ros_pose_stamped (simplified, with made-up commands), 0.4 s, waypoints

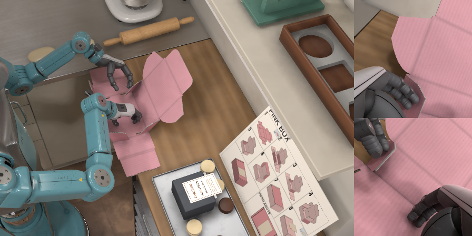R 480 58 928, 2 7 -100, 100 -2 2, 50, tips 15 15 124, 21 79 125, 4 79 125. L 512 174 989, 4 -86 -50, -87 -28 41, 49, tips 15 -14 124, 22 -78 125, 4 -79 125. Base. Camera 242 -851 2353, 25 50 -83, 93 -37 6
right_pose: {position: {x: 0.4803, y: 0.0580, z: 0.9279}, orientation: {x: -0.713, y: -0.700, z: -0.032, w: 0.019}}
right_gripper: {position: 0.0496}
right_thumb: {thumb_x: 0.0149, thumb_y: 0.0145, thumb_z: 0.1244}
right_index: {index_x: 0.0213, index_y: 0.0790, index_z: 0.1253}
right_middle: {middle_x: 0.0038, middle_y: 0.0792, middle_z: 0.1252}
left_pose: {position: {x: 0.5119, y: 0.1735, z: 0.9895}, orientation: {x: 0.754, y: -0.427, z: 0.269, w: 0.421}}
left_gripper: {position: 0.0492}
left_thumb: {thumb_x: 0.0151, thumb_y: -0.0143, thumb_z: 0.1239}
left_index: {index_x: 0.0217, index_y: -0.0777, index_z: 0.1250}
left_middle: {middle_x: 0.0043, middle_y: -0.0793, middle_z: 0.1248}
base: {forward: 0.0000, left: 0.0000, turn_left: 0.000}

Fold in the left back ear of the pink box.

right_pose: {position: {x: 0.4806, y: 0.0568, z: 0.9236}, orientation: {x: -0.715, y: -0.699, z: -0.031, w: 0.020}}
right_gripper: {position: 0.0500}
right_thumb: {thumb_x: 0.0169, thumb_y: 0.0164, thumb_z: 0.1244}
right_index: {index_x: 0.0213, index_y: 0.0789, index_z: 0.1251}
right_middle: {middle_x: 0.0038, middle_y: 0.0831, middle_z: 0.1262}
left_pose: {position: {x: 0.5163, y: 0.1631, z: 0.9875}, orientation: {x: 0.756, y: -0.429, z: 0.266, w: 0.418}}
left_gripper: {position: 0.0496}
left_thumb: {thumb_x: 0.0152, thumb_y: -0.0143, thumb_z: 0.1239}
left_index: {index_x: 0.0207, index_y: -0.0802, index_z: 0.1251}
left_middle: {middle_x: 0.0044, middle_y: -0.0790, middle_z: 0.1256}
base: {forward: 0.0006, left: -0.0002, turn_left: 0.000}
